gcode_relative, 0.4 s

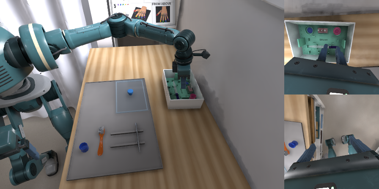R 413 54 92, 0 0 -100, 0 -100 0, 110. L 356 717 96, 8 16 -98, 80 -59 -4, 26. Base. Camera 737 306 565, -62 33 -72, 46 89 1

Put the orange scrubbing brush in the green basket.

T2 G91 G1 X12.5 Y-87.9 Z-0.3 A-1.5 B2.9 C-15.6 S26.1
